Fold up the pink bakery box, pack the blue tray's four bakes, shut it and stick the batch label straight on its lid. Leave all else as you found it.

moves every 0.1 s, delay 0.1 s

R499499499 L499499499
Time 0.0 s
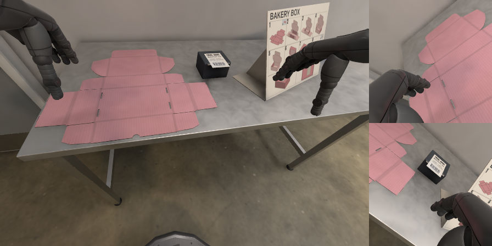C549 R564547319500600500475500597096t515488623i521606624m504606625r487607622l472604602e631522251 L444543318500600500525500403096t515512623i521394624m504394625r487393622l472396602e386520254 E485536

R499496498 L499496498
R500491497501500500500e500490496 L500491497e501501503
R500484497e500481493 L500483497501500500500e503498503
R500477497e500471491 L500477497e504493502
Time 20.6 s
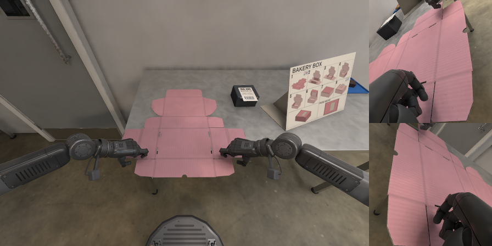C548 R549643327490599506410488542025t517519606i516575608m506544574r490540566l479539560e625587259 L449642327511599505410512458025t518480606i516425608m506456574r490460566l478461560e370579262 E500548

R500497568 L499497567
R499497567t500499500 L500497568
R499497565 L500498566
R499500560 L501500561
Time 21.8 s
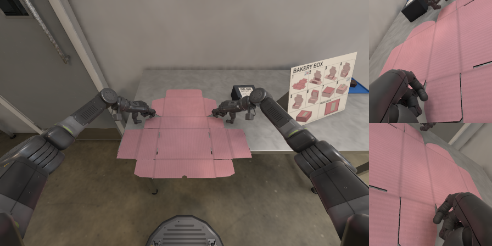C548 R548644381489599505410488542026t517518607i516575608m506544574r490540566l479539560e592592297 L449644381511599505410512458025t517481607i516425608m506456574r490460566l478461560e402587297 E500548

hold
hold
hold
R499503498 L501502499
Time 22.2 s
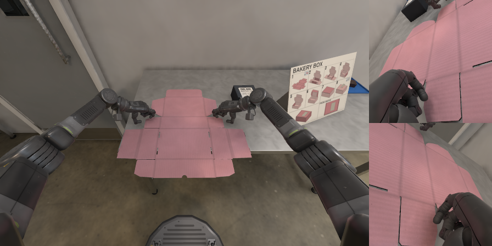C548 R548644381489599505410488542026t517518607i516575608m506544574r490540566l479539560e592592297 L449644381511599505410512458025t517481607i516425608m506456574r490460566l478461560e402587297 E500548

R499507498 L501506498
R498510498 L502509498
R497508499 L502509499
R495505498 L505505499
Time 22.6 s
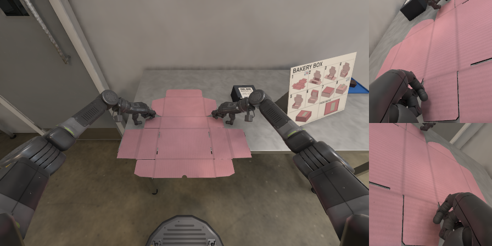C548 R548647381489599505410488542026t517518607i516575608m506544574r490540566l479539560e591593297 L450647381511599505410512458025t517481607i516425608m506456574r490460566l478461560e403588297 E500548

R494501499 L507501499
R493501499 L508499499
R493500499 L507499499
R495497499 L505495500
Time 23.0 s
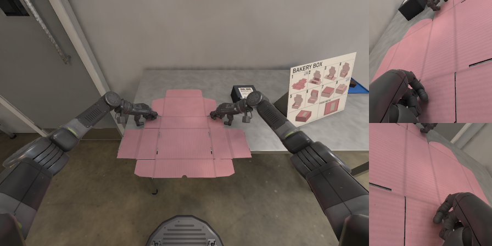C548 R545648382490599505410488542026t516518606i516575608m506544574r490540566l479539560e590594297 L452648381511599505410512458025t517481607i516425608m506456574r490460566l478461560e404589298 E500548

R496492498t500501500 L503491499
R495486499e505494501 L504485499t500500499
R494481499t501502499 L505481499
R492478499 L508479499
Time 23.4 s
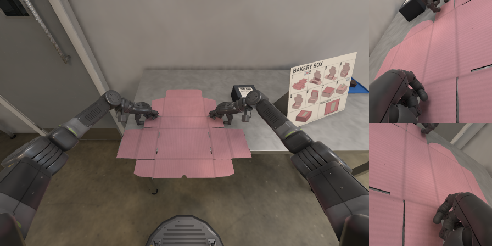C548 R544645381490599505410489542027t515517607i516575608m506544574r490540566l479539560e591592297 L453645380511599505410512458027t515483607i516425608m506456574r490460566l478461560e403587297 E500548

R490479498 L510479499t501498499
R488480499t502503499 L512480499t502498499
R486482499t503503499 L514481499t503497499
R485484499t503503499 L515484499
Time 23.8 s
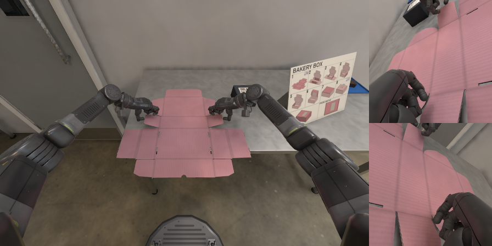C548 R542638381490599505410488542027t515517607i516575608m506544574r490540566l479539560e592590298 L456637381511599505410512458027t515483607i516425608m506456574r490460566l478461560e402585299 E500548

R484486499t503503499 L516486499
R488491498 L512491499t502498499
hold
R497501498
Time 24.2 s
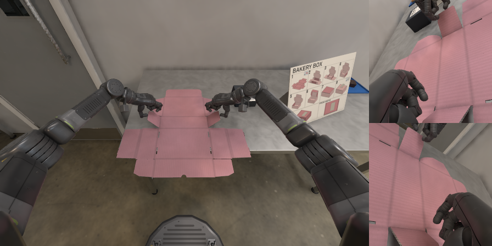C548 R538633382490599505410488541025t516519606i516575608m506544574r490540566l479539560e592589300 L460632381511599505410512458025t516481606i516425608m506456574r490460566l478461560e403583300 E500548

Lt502499500
Lt501500500
R501501501500496500500 L499501501500504500500
R507500505500489500500t502500501 L493500505500511500500
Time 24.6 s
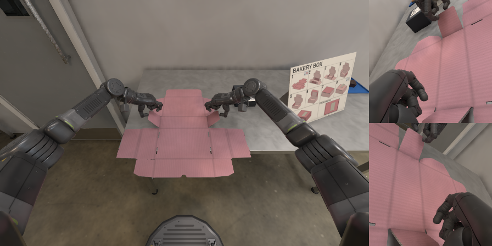C548 R537632381490599505410489541025t516520606i516575608m506544574r490540566l479539560e591589300 L460632381511599505410512458025t517480606i516425608m506456574r490460566l478461560e403583300 E500548

R513503507500486501500 L487503507500514499500t501501501
R518509506500489501500t499499501 L481509506501512499500t499501501
R518519502500493500500 L481519501500507500500
R516525500t498499500 L483525499
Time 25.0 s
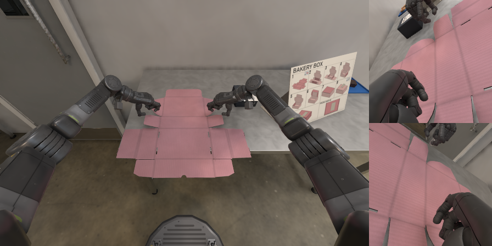C548 R543636383488599503404488527025t518520607i516575608m506544574r490540566l479539560e586586303 L454635383512599503405512473026t517481606i516425608m506456574r490460566l478461560e409583303 E500548

R509527498 L491527498t499500500
R502526498 L499526499
R489518499 L511518499
R479509499 L521509499e511502504
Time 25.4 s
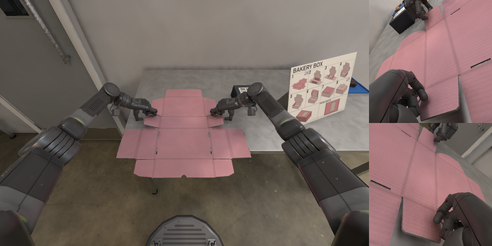C548 R546645384488599503404488525026t516519607i516575608m506544574r490540566l479539560e583588304 L451645383512599503404512474026t516481606i516425608m506456574r490460566l478461560e412585304 E500548

R473498498 L527497499
R473488498 L527487499
R475479499501500501500 L526479499501500499500
R473474499501500503500e500496502 L527475498501500497500
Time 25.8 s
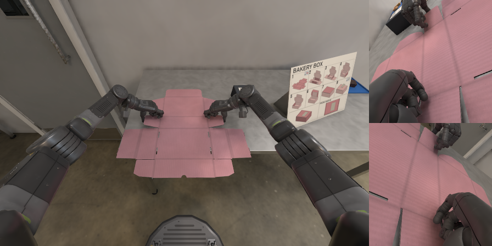C548 R536645384489599503404489526027t516518607i516575607m506544574r490540566l479539560e580589304 L461644383511599503404512474026t516482607i516425608m506456574r490460566l478461560e415585305 E500548

R472475499502502506500e502498500 L527475499502499494500
R472477500502504509500e503502496 L527478500503496491500
R471483500503510509500t501501499e503510493 L529483501503490491500
R470493502502517506500 L531492502502483494500
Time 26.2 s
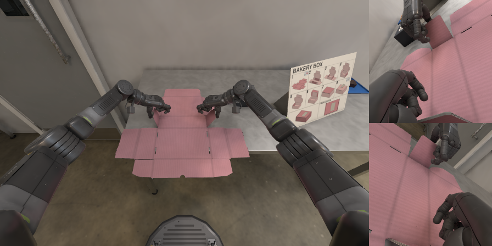C548 R525636384481598506406480528027t516518607i516575607m506544575r490540566l479539560e581590303 L472636383520598506406521471027t516482607i516425608m506456574r490460566l478461560e413586304 E500548

R468501503501522503500 L533501503501478497500
R468511503499525500500 L532511503499476500500t503495497
R478518503498522497500t502503498 L522518504498478503500t502497498
R485520503498516496500t502501499 L515521503497484504500
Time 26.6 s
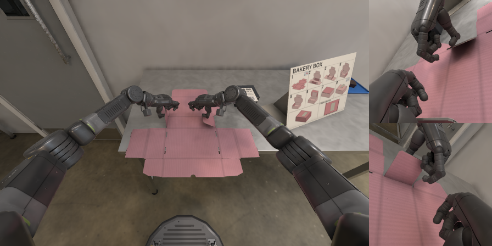C548 R515637386481597511416478550026t516519606i516575607m506544575r490540566l479539560e581594302 L482637385520597512417523450027t515482607i516425608m506456574r490460566l478461560e413588303 E500548

R492519503497510496500t501500500 L509522501497489505500e511500505
R494519501497507495500t499499501 L507525500496493505500t500501500m500500503e513501505
R498505500499501498500t498498501 L502508500499498502500t500501501m500500501
R504483498502493502500 L495488497502506498500t501501501
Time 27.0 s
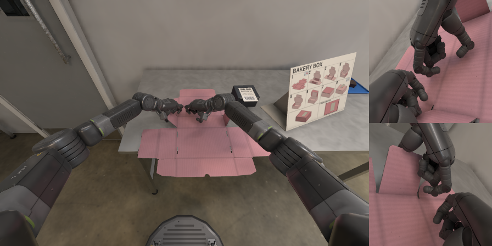C548 R511645387488599510425485564025t518520606i516575607m506544574r490540566l479539560e576595302 L487644387513599510425516435025t517480606i516425608m506456573r490459566l478461560e417588305 E500548

R513466498504490504500 L486470497504510496500t501501501m500501502
R521463497503493503500 L479463498503508497500t500501500
R528469497501496502500 L472468498t499500500
R533477498 L467475498
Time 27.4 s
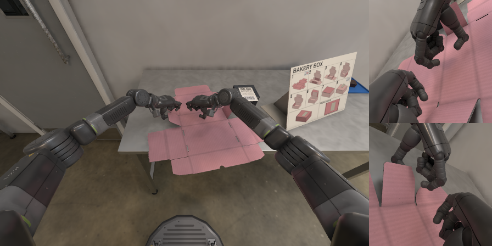C548 R515636386484598512420480557026t516518606i516575608m506544574r490540566l479539560e581593301 L483636386517598512421520443026t517482607i516425608m506457574r490459566l478461560e412586303 E500548

R532478500499500500500 L467478499499500501500
R526474500498500498500 L473474500498500502500
R517474500498500497500e511483504 L483475500498501503500
R508485499 L492485499
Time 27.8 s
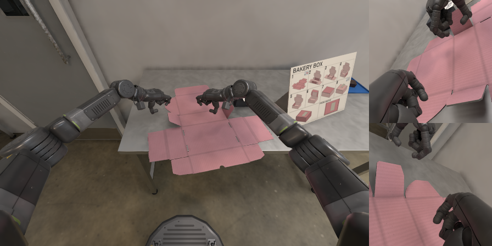C548 R527625386485598511419482556026t516518606i516575608m506544574r490540566l479539560e590588301 L470625386515598511420519443026t516481606i516425608m506457574r490459566l478461560e403580301 E500548

hold
R500499499
hold
R500498495501501500500 L503498495500501500500t500503500i500497500
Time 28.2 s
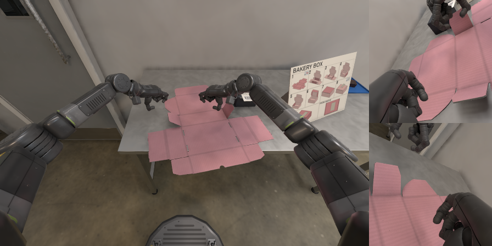C548 R529623386486599510419483556026t516518606i516575608m506544574r490540566l479539560e591586301 L468623386514599510419517444026t516481606i516425608m506457574r490459566l478461560e403580302 E500548

R501498478502506501500 L515494477498506503500t499508507i499492507e496494500
R501497457503512503500 L529490458497513507500t499512514i499487516e496490502
R501497444503515504500 L537487447496517509500t499515516i499487516e499489504
R499497441504516504500 L535490448496517509500t501517511i500483509e504492506
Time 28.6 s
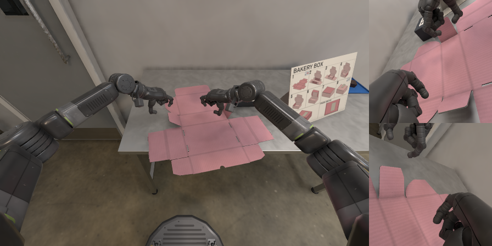C548 R529623373485598515428479566026t516518606i516575607m506544574r490540566l479539560e602590291 L477620373508600505411509455045t515494620i515411623m506457574r490459566l478461560e402577302 E500548

R494499443504516504500 L529496457496515507500t500515504i500490503
R489502445504516504500 L521502468497512505500t501509501i500492500
R485505447504516504500 L513508479498509503500t499504500
R482507447505516503500 L507512487499507501500
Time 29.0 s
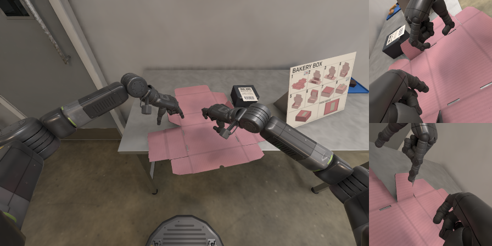C548 R526623352484596524445471578026t516518606i516575608m506544574r490540566l479539560e609598276 L486621359500600501404501471066t516508624i515398625m506457574r490459566l478461560e403576304 E500548

R481509447505516503500 L504516491499506500500
R480509448505516503500 L502517493499506500500
R480511450505515503500 L501517494500505500500
R481512453505514502500 L501516495500504500500
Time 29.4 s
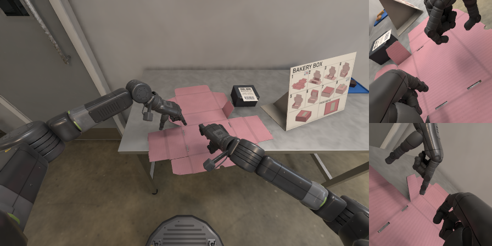C548 R518627333486593534464463586026t516518606i516575608m506544574r490540566l479539560e603613262 L487627357500600500402500479066t515508624i515398625m506457574r490459566l478461560e405580303 E500548

R483515459505513501500 L501516496500503501500
R484517464505512501500 L501515497500503501500
R485519470505510501500 L501514498500502501500
R486521475505509501500 L501513499500501501500
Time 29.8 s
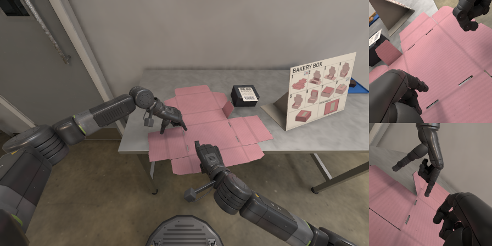C548 R512633318490590542479457588026t516518606i516575607m506544574r490540566l479539560e592623245 L488634356499600500402499482066t515508624i515398625m506457574r490459566l478461560e406582303 E500548

R487522478505508501500 L500513500500500502500
R489522481504507501500 L500512500500500502500
R493515487503504500500 L500508500
hold
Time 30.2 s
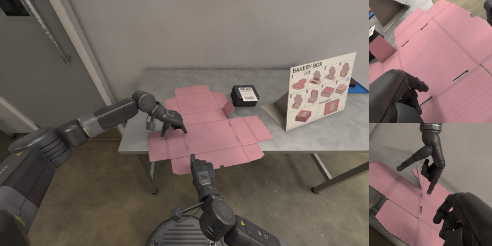C548 R508641311493588548487452587026t516518606i516575608m506544574r490540566l479539560e585627234 L488638356497600500402497482066t515508624i515398625m506457574r490459566l478461560e408584303 E500548

hold
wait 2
R500499500
R500499501e501499504
R501500501e501499504
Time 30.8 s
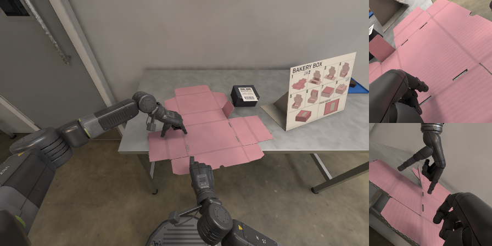C548 R508642311493587548487452587026t516518606i516575608m506544574r490540566l479539560e585627234 L488639356497600500402497482066t515508624i515398625m506457574r490459566l478461560e408584303 E500548

Re501499503
hold
R500499500
hold
R502498502498499500500t500497501i500503500 L500498500500499500500t500497500i500502500
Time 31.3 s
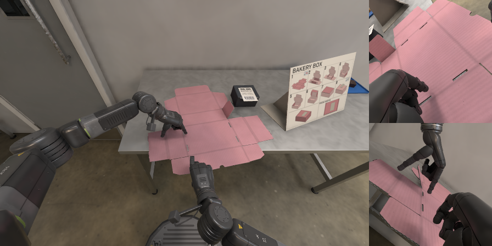C548 R508642312493587548487452587026t516518606i516575608m506544574r490540566l479539560e586626235 L488639356497600500402497482066t515508624i515398625m506457574r490459566l478461560e408584303 E500548

R511492510492493497500t499492508i499509508 L497492502501495498500t500491500i500508500
R522485520486486494500t499489514i499514517 L494486504501490496500t500488500i500512499
R529479525483481492500t499485516i499515516 L492483506502487494500t500489495i500512494
R530479526481480492500t500483510i500513509 L492482506502486494500t499489489i500512486e483494492
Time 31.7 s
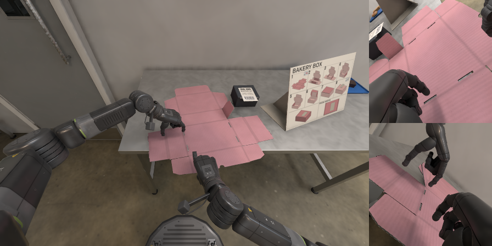C548 R515638317493594533471466590046t515506620i515591623m506544574r490540566l479539560e595621248 L486634357501600501404502472047t516496624i515411624m506457574r490459566l478461560e404584301 E500548

R528479525481480493500t501486505i500510502 L492482506502487494500t500488483i501511484e483493492
R527480526481480493500i500507500 L492482506502487495500t501491486i502509488
R525485527484480493500t499496500 L493486508502489495500i501503495
R522490531487480495500t499498500 L494488512502492496500t500497497i500502499
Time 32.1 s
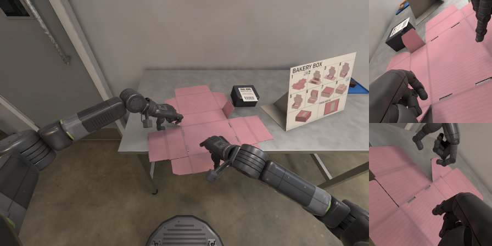C548 R525632325497599511448489585064t516493624i515601625m506544574r490540566l479539560e606610263 L483629359507600504410508457029t516484608i516423608m506457574r490459566l478461560e399582299 E500548

R518496535491479497500 L496492517501495497500t500496499i500504499m500500499r500500499l500500499
R515500538495478498500 L497495520t500499500i500501500m500499500r500501500l501500500
R513504540498478499500 L499498522
R512507542499478500500 L499499523500501500500r500500501
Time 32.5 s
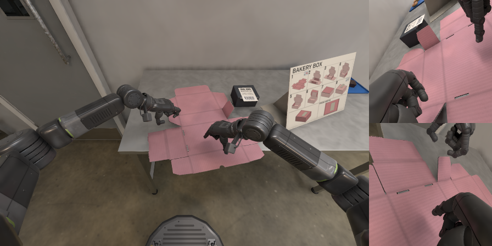C548 R533631341501600500424501565065t515492624i515600626m506544574r490540566l479539560e609597277 L482626367511599505413512452026t516481606i516425607m506456574r490460566l479461559e401581300 E500548

R511508542500478501500 L499499524501502500500
R511508542500478500500 L499499525501502500500m500501500
R510508540501479500500 L499500523
R509509538501480500500 L499502521500501500500
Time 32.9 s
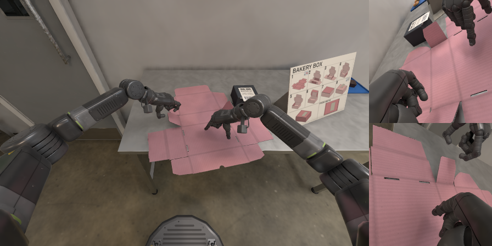C548 R537634358501600500408501540065t515492624i515600626m506544574r490540566l479539560e603594287 L482627377511599505412512454026t516482607i516425607m506457575r490460566l479461560e407581304 E500548

R508510533501482500500 L498504517
R507510527501485500500 L499505514501501500500
R505511518500489500500 L498508508
R503511511500492500500 L498511503
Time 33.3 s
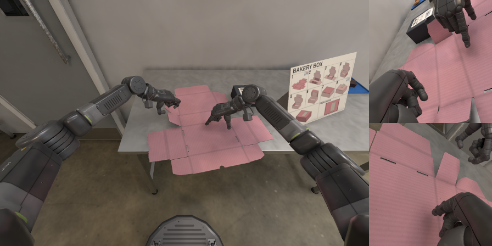C548 R540638368500600500402500521065t515492624i515600626m506544574r490540566l479539560e595592295 L481629383511599505412512455026t516482607i516425607m506457574r490460566l479461560e412581306 E500548

R502513506501495500500 L498513499500500500500
R501514503501497499500 L498513498
R500516501 L497513498
R500516500500499500500 L498513499
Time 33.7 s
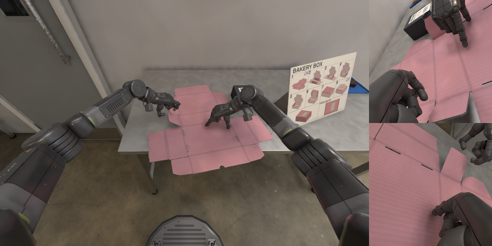C548 R540644371500600500401500515065t515492624i515600625m506544574r490540566l479539560e590592298 L481634383511599505411512455026t516482607i516425607m506457574r490460566l479461560e414583306 E500548

R501513499 L506514501
Ri500503499 L515516503
L522514505e520502507
Rt499503501i500504499 L523507506
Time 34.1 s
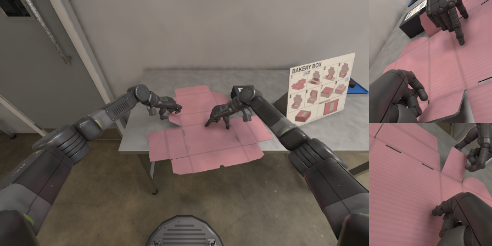C548 R540645373499600501401499514067t516490624i515600626m506544574r490540566l479539560e588592300 L484640385511599505411512455026t516482607i516425607m506457574r490460566l479461560e418586307 E500548

L524495507501500498500
Rt498503501i499505499 L526486506503499495500
L526481507504496493500
Rt497503501 L527484507505493492500t500499500
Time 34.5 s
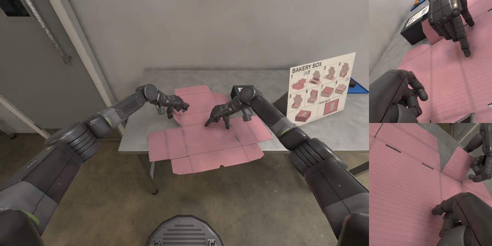C548 R540644373499600501401499514067t516490624i515601625m506544574r490540566l479539560e588592300 L495637387516598509413518454027t516482607i516425607m506457574r490460566l479461560e425586309 E500548

L528491510504486494500
L529500511502480497500
Rt497504501i499504498 L527510511499477500500t500498499
L523518510497477502500
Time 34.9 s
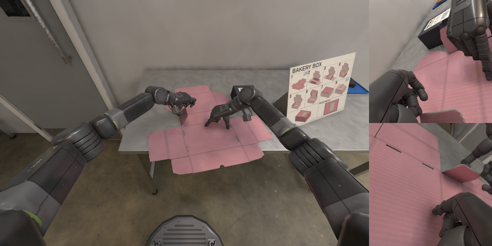C548 R540644373500600501401499514067t516490624i515601625m506544574r490540566l479539560e588592300 L504635391519597515424524439027t516482607i516425607m506457575r490460566l479461560e427586310 E500548

Ri499505498 L515520508496482504500
Rt497505501 L510520506497487504500
L506519504497492504500
L504516503497495503500
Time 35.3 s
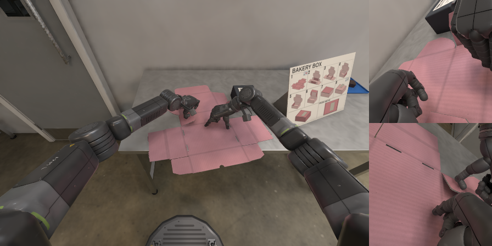C548 R540644373500600501401500514067t516490624i515601625m506544574r490540566l479539560e588592300 L510644393511599513440517422025t516481606i516425607m506457574r490460566l479461560e439587311 E500548

Rt496505501 L499497500500503500500
L493478498503510497500e477493502
Rt496506501i500505498 L483468496504512497500e464490501
L477470494503511498500e464490499
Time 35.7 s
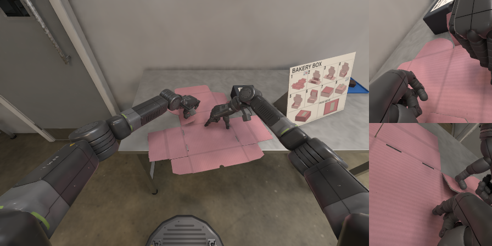C548 R540644372500600501401500514067t516491624i515601625m506544574r490540566l479539560e588592300 L508638392513598514434520428025t516481606i516425607m506457574r490460566l479461560e433585312 E500548

L471478492501509499500
R500511499t496504501i500508497 L468484492501509499500
R500506498t496502500i500510496 L470491492502513500500
R500499498t496501500i500511495 L476493492505518501500t500501500
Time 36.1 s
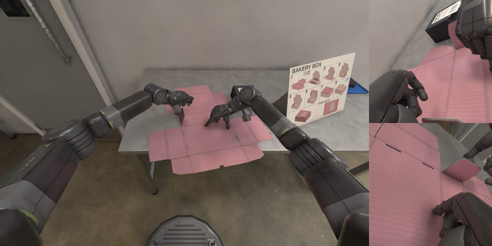C548 R540645372500600501401500514067t515491624i515603625m506544574r490540566l479539560e588592300 L497631389516598515424522438025t516481606i516425607m506457574r490460566l479461560e420583309 E500548

R500490499 L485495492508522501500
R502479500500500500500t499506501i500499500 L490494492511525501500
R506466502501501500500t502510501i500490502 L494494492510522501500
R513458504501503500500t503512499i500488502 L495494493508517501500
